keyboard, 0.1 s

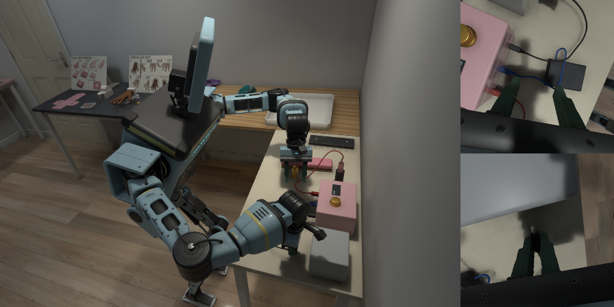R 114 807 556, 0 100 1, -37 1 -93, 11. L 164 696 778, -6 94 -34, -98 0 17, 50. Base. Camera 1649, -7 58 81, 99 11 0

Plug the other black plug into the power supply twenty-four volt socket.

R> d4 s5 x11
